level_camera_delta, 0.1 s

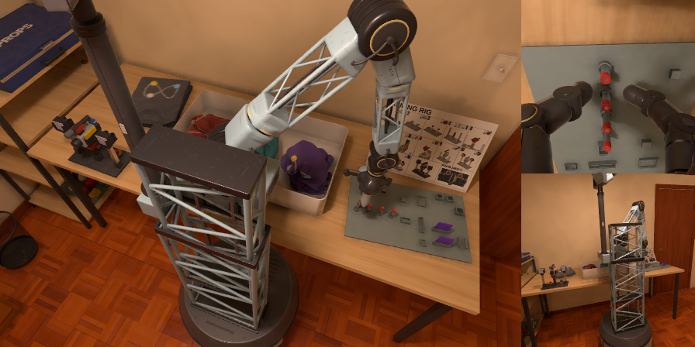R 394 1086 719, 1 100 5, 31 -5 95, 33, tips 0 -29 176, 30 123 159, 0 27 178, -30 123 158. Base. Camera 1181, 0 79 61, 100 0 0

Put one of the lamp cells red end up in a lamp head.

R499509502500500499499t500499499i500502499m500500500r500502499 B500500500
